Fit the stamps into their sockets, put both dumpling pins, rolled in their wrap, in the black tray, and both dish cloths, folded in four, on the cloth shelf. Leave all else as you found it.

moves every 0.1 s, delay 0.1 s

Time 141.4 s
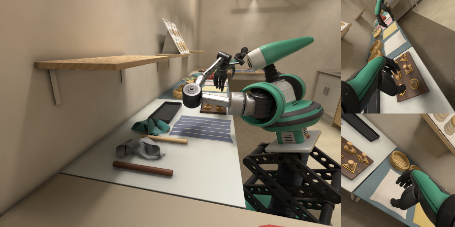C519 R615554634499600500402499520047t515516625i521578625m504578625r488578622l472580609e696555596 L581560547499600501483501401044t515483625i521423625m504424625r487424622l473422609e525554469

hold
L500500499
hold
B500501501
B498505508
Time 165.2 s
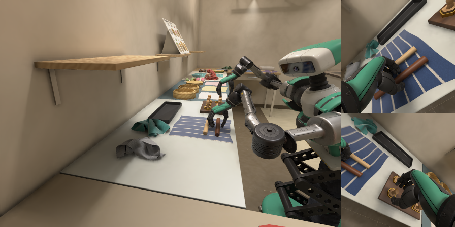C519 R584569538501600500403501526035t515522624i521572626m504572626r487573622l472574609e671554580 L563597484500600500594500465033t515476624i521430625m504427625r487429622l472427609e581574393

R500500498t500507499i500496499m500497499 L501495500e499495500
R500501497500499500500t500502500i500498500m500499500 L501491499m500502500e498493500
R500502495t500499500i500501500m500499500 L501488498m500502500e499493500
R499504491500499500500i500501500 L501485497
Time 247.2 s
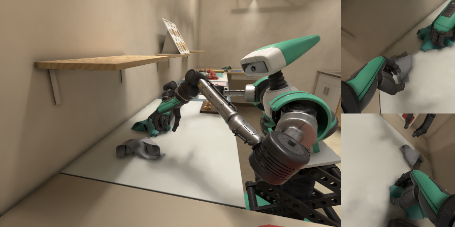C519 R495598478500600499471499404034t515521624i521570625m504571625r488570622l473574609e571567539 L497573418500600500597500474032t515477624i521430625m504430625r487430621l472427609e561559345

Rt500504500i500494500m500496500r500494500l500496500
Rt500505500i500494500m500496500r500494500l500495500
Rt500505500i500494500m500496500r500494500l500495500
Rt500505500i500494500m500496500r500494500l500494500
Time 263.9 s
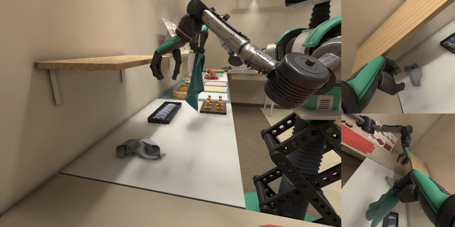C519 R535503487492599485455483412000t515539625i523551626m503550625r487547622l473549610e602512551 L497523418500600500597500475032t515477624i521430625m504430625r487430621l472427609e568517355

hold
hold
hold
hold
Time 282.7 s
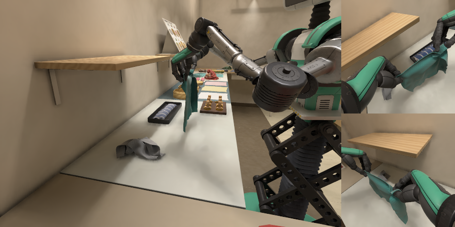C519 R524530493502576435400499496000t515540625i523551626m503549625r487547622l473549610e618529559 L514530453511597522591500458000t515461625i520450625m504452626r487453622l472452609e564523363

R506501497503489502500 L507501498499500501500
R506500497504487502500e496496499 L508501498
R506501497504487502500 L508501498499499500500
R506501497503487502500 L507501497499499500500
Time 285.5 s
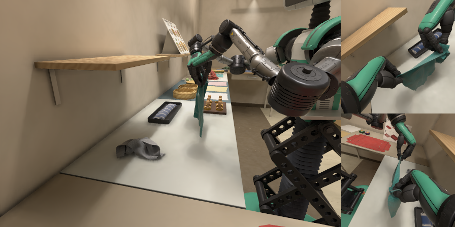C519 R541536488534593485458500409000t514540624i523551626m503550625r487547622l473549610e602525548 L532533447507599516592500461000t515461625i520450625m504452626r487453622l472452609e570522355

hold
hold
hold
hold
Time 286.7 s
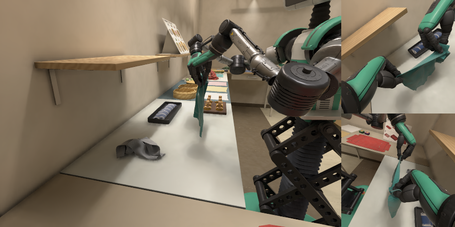C519 R541536488534593485458500409000t514540624i523551626m503550625r487547622l473549610e602525548 L532533447507599516592500461000t515461625i520450625m504452626r487453622l472452609e570522355

hold
R501501500 L500500500
R502502500
R503504500 L500501500
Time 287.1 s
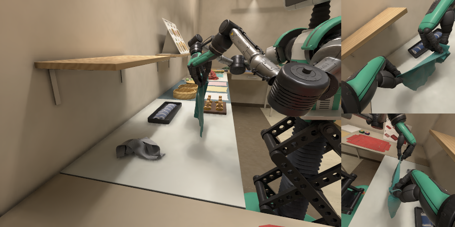C519 R541536488534593485458500409000t514540624i523551626m503550625r487547622l473549610e603525548 L532533447507599516592500461000t515461625i520450625m504452626r487453622l472452609e570522355

R504505499 L500502500
R505508498 L500502500
R506510498 L499503501
R507511498 L499504501
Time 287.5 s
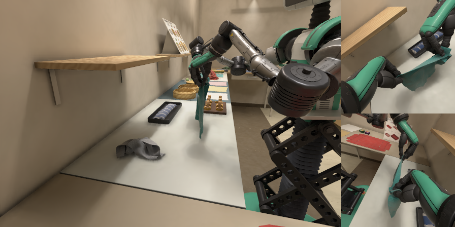C519 R543539487534593485458500409000t514540624i523551626m503550625r487547622l473549610e604526549 L532534448507599516592500461000t515461625i520450625m504452626r487453622l472452609e570522355

R505511498 L499504501
R503511498 L497505501
R500511500500500501500 L495507501
R497511501 L494507501
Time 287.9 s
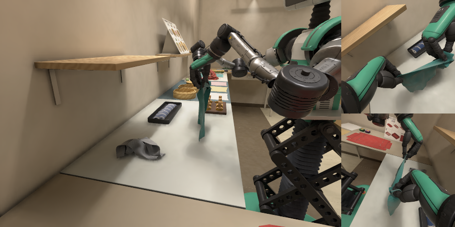C519 R545544486534593485458500409000t514540624i523551626m503550625r487547622l473549610e606529549 L531537448507599516592500461000t515461625i520450625m504452626r487453622l472452609e570523355

R494511501501500501500e499500500 L492507502
R491512502e497499498 L489509503
R489511504501500501500 L487510503
R488511504 L487510503
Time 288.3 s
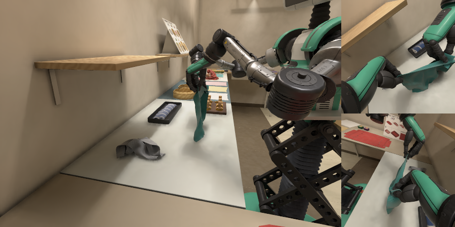C519 R542549487533593485458500409000t514540624i523551626m503550625r487547622l473549610e606530549 L527541449507599516592500461000t515461625i520450625m504452626r487453622l472452609e570525356

R488511504501500502500 L488511503
R488510504 L487511503
R488510504501500502500 L487511503
R488512504501500502500 L487511503
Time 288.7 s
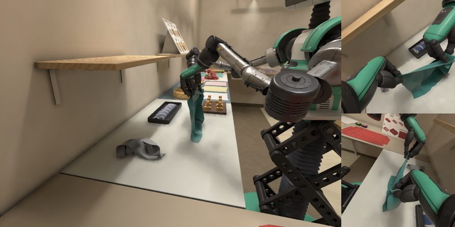C519 R536553488531594486458500409000t514540624i523551626m503550625r487547622l473549610e604530547 L521546451507599516592500461000t515461625i520450625m504452626r487453622l472452609e569527358

R488512504501500502500 L487511502500500501500
R488512504501500502500 L488511502
R487511503501500502500 L488512502
R488512504501500502500 L488513502
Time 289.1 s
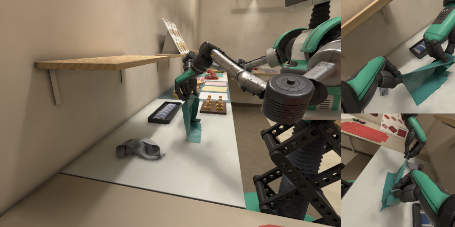C519 R531559490529595487458500409000t514541624i523551626m503550625r487547622l473549610e602531544 L516551452507599515592500461000t515461625i520450625m504452626r487453622l472452609e569529360

R488513504501500502500 L488513502
R489513503501500502500 L488513502
R489513502501500502500 L487512502
R489513503501500502500 L487512503
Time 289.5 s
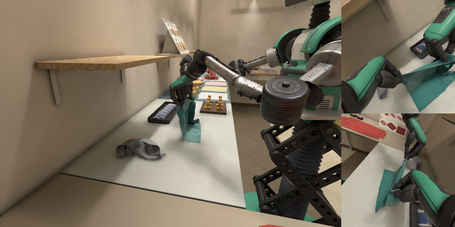C519 R526564491526596488458500409000t514541624i523551626m503550625r487547622l473549610e600531541 L510557453507599515592500461000t515461625i520450625m504452626r487453622l472452609e569531362

R489512504501500502500 L487512503
R489512503502500502500 L488512504
R489512503502500502500 L488511504
R490510503501500502500 L490509503
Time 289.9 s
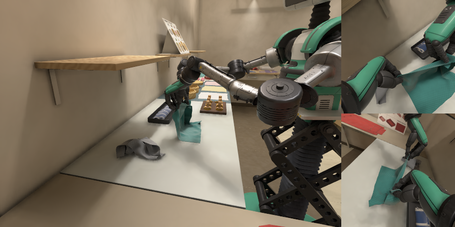C519 R521570492524597490458500409000t514541624i523551626m503550625r487547622l473549610e598531537 L505563455507599515592500461000t515461625i520450625m504452626r487453622l472452609e568533366

R492508503 L492507502
R495505502 L495505501
R497503501 L497502500
L498500500
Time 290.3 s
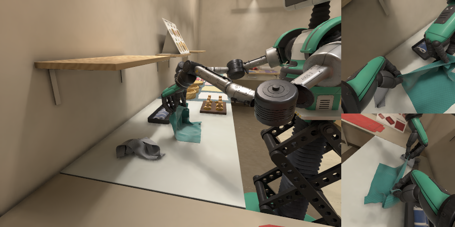C519 R517573493523597490458500409000t514541624i523551626m503550625r487547622l473549610e596530534 L502566456506599515592500461000t515461625i520450625m504452626r487453622l472452609e567534368

hold
hold
hold
hold
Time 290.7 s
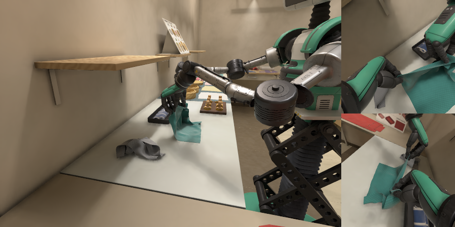C519 R517573493522597490458500409000t514541624i523551626m503550625r487547622l473549610e595530534 L501566456506599516592500461000t515461625i520450625m504452626r487453622l472452609e567534368

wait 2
R501498501 L501498500
R501495502 L502495501500500501500
R502491504 L504490502501500503500
R503487505500499501500 L505485503502500504500
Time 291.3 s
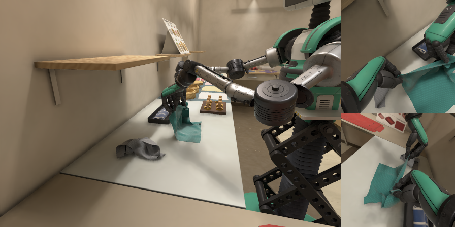C519 R517572493522597490458500409000t514541624i523551626m503550625r487547622l473549610e595530534 L502565456505599516592501461000t515461625i520450625m504452626r487453622l472452609e567534368

R505482506 L505481503503500506500
R507478506501499500500 L505478504503500507500e500494493
R506476506501498499500 L505477504503500507500
R505476506e500488507 L505476503503500507500
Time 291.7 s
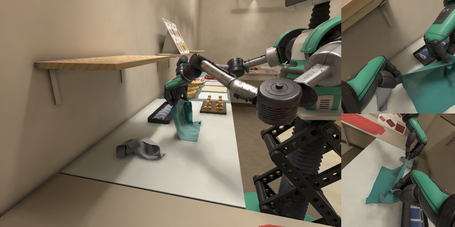C519 R519564496522597491460500409000t514541624i523552626m503550625r487547622l473549610e597528538 L504556458496598520592512462000t515461625i520450625m504452626r487453622l472452609e567532366

R503477507500499500500 L504477502504500508500
R502479508500499500500 L502478503504500509500
R501482507500498500500 L500481504504500511500
R499483507 L498483505505500512500
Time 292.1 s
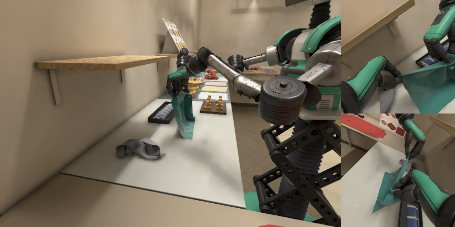C519 R520554498522597491461500408000t514541624i523552626m503550626r487547622l473549610e597524540 L505547460483595525589525462000t515461625i520450625m504452626r487453622l472452609e568531364

R497484507500499499500 L498484505505500512500
R497485507500499499500 L498483505506500512500
R497484507 L497483505506500512500
R497485508501499500500 L496484505505500512500
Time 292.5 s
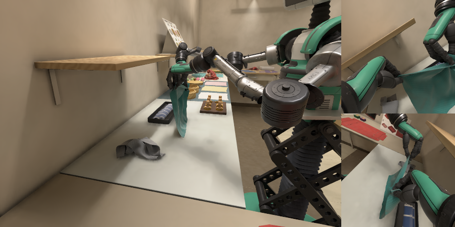C519 R519547501523597491463500407000t514541624i523552626m503550626r487547622l473549610e595520539 L503539463467589532583544465000t515462625i520450625m504452625r487453622l472452609e569533363

R496487507501498500500 L496487504504500510500
R497491505 L497490502504500508500
R498494502 L499493501503500506500
R499496502 L500496500501500504500
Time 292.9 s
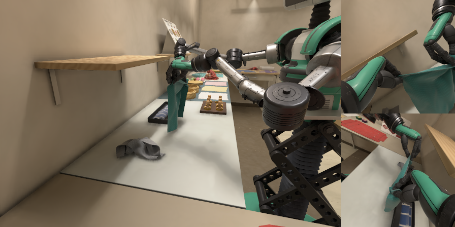C519 R518542503523597491464500407000t514541624i523552626m503550626r487547622l473549610e593515538 L502534465455581537576557468000t515462625i520451625m504452625r487453622l472452609e570535363

hold
R500499501
hold
hold
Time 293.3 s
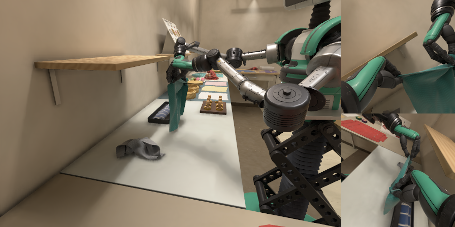C519 R517541504523597492464500407000t514541624i523552626m503550626r487547622l473549610e592514537 L502533466453580537574559468000t515462625i520451625m504452625r487453622l472452609e571535363

hold
hold
hold
hold
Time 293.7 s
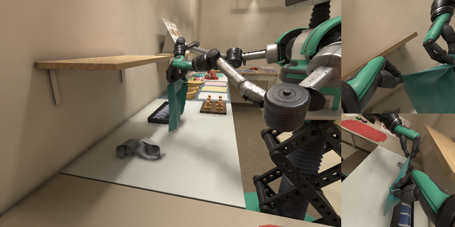C519 R517541504523597492464500407000t514541624i523552626m503550626r487547622l473549610e592514537 L502533466453580538574559468000t515462625i520451625m504452625r487453622l472452609e571535363

hold
hold
hold
hold
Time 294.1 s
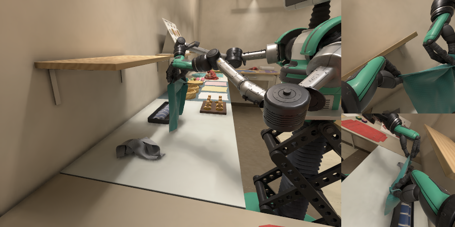C519 R517541504523597492464500407000t514541624i523552626m503550626r487547622l473549610e592514537 L502533466453580538574559468000t515462625i520451625m504452625r487453622l472452609e571535363

hold
hold
hold
hold
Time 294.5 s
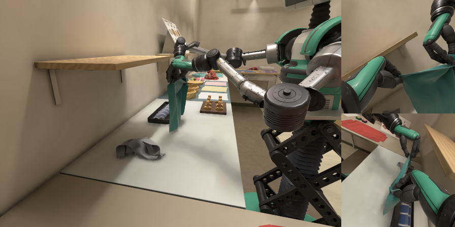C519 R517541504523597492464500407000t514541624i523552626m503550626r487547622l473549610e592514537 L502533466453580538574559468000t515462625i520451625m504452625r487453622l472452609e571535363

hold
hold
hold
hold
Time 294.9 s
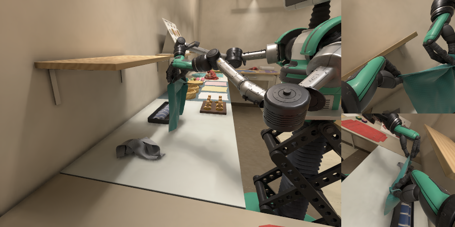C519 R517541504523597492464500407000t514541624i523552626m503550626r487547622l473549610e592514537 L502533466453580538574559468000t515462625i520451625m504452625r487453622l472452609e571535363

hold
hold
hold
hold
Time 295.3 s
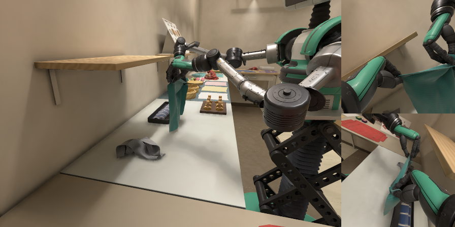C519 R517541504523597492464500407000t514541624i523552626m503550626r487547622l473549610e592514537 L502533466453580538574559468000t515462625i520451625m504452625r487453622l472452609e571535363

R501502501
R502503501 L500501499
R502506500 L500502499
R502508500 L500504499500500499500
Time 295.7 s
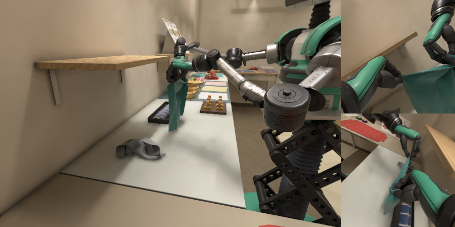C519 R518542503523597492465500407000t514541624i523552626m503550626r487547622l473549610e592515538 L502534466453580537574559468000t515462625i520451625m504452625r487453622l472452609e571535363

R504511500 L500506498
R505512499 L501507497500500498500
R506512498 L504508496499500498500
R507512496 L506508494499499498500
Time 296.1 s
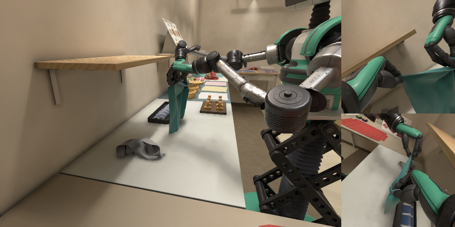C519 R519546503523597492464500407000t514541624i523552626m503550626r487547622l473549610e594518539 L503536465455581538575557468000t515462625i520451625m504452625r487453622l472452609e572536362

R509513494500500501500 L508509491499499497500
R511512493 L509510490498500497500
R511512493 L510510491498500497500
R511512494501500500500 L510511491499500496500e505496489
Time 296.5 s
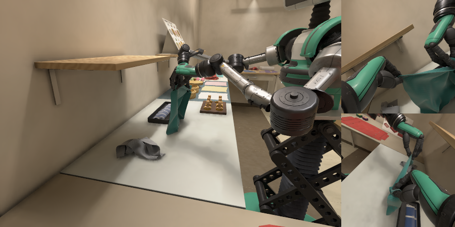C519 R523551500521597491465500407000t514541624i523552626m503550626r487547622l473549610e597523541 L507541462457583536577554467000t515462625i520451625m504452625r487453622l472452609e574536359

R511512494e509507508 L509511491499500496500
R511512494501499501500 L509511492498500497500
R512513495 L512512493498500496500
R514514495 L514514494498500496500
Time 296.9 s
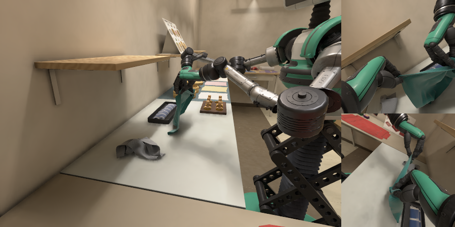C519 R527556497520598493465500406000t514541624i523552626m503550626r487547622l473549610e601526545 L511546459462586534580549466000t515462625i520451625m504452625r487453622l472452609e576536355

R515514495500500501500 L514514494498500496500
R515514495 L515515495498500496500
R514515496501499501500 L515515495499500496500
R514515496501499501500 L515515494499500496500
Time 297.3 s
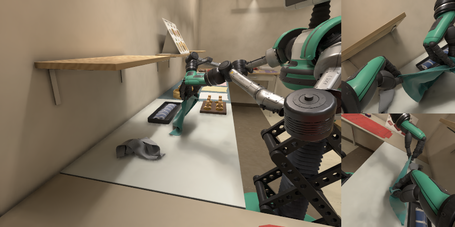C519 R533561494519598493465500406000t514541624i523552626m503550626r487547622l473549610e606531548 L518552457466589532583544465000t515462625i520451625m504452625r487453622l472452609e579536353

R514514495 L515515494498500496500
R514513496500500501500 L515515495498500496500
R514513497501499501500 L514515496498500496500
R514513497501499501500 L514515496498500496500
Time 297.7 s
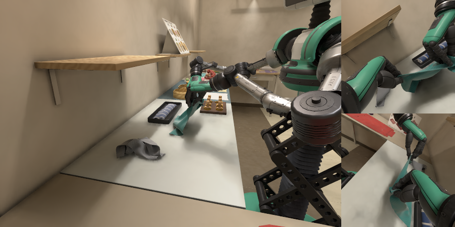C519 R539567493517598494466500406000t514541624i523552626m503550626r487547622l473549610e611535550 L524559455471591530585539464000t515462625i520451625m504452625r487453622l472452609e582537350

R514514496 L514514495498500496500
R514514495500500502500 L514514494498500496500
R514513496 L514514495499500496500
R514512496500499501500 L514515495499500496500
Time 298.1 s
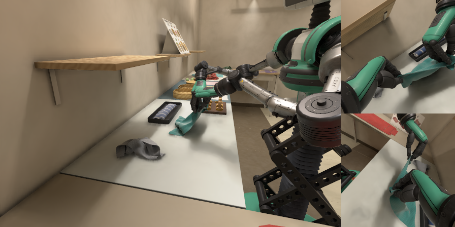C519 R545573491515599495467500406000t514541624i523552626m503550626r487547622l473549610e616538553 L531565453476593528587533463000t515462625i520450625m504452626r487453622l472452609e585538348

R514512497501499501500 L514514495498500496500
R514512497 L514513495498500496500e503497495
R515511496500499501500 L514513496499500497500
R514509496500499502500 L514513496499500497500
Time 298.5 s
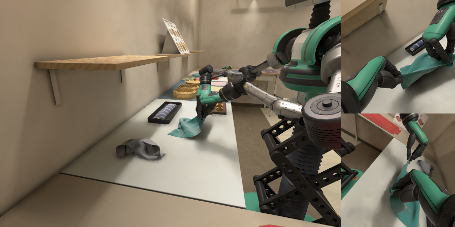C519 R551578489514599496468500405000t514541624i523552626m503550626r487547622l473549610e621540555 L537572451482595526589527463000t515461625i520450625m504452626r487453622l472452609e587538346

R513510497501499502500 L514513496498500497500
R512511498 L513513496498500497500
R511510498501499501500 L512513496499500497500
R511509498500499502500 L513514497499500497500
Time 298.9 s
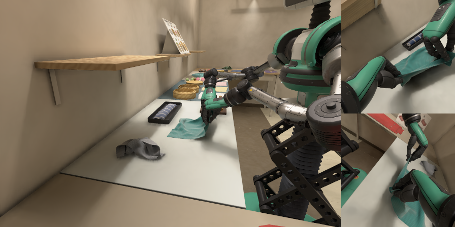C519 R557583488511599497469500405000t514541624i523552626m503550626r487547622l473549610e626542556 L543578449486596524590523463000t515461625i520450625m504452626r487453622l472452609e589538344

R511508498500499502500 L513513497499500497500
R511509497e508499505 L514512496499500497500
R511509498501499501500 L513512496499500497500
R510509498501499502500 L512512496499501497500
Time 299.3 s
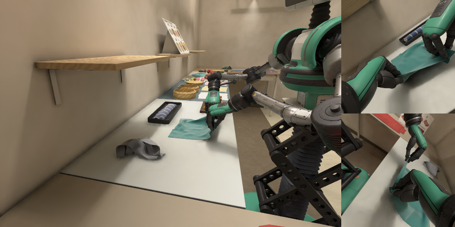C519 R561587487509600497470500405000t514541624i523552626m503550626r487547622l473549610e630542558 L549584448490597522591518462000t515461625i520450625m504452626r487453622l472452609e592539343

R508507498 L510510497499501497500
R507506498 L509508497499500498500
R505504499500499501500 L506506498
R504503499 L503503499499500499500
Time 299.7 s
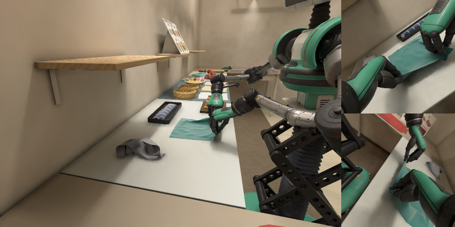C519 R565590486507600498471500404000t514541624i523552626m503550626r487547622l473549610e633543559 L553588447493598521591515462000t515461625i520450625m504452626r487453622l472452609e594539342

L501501499
hold
L500500500
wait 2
R500500500 L500500500
R501501499 L501501500
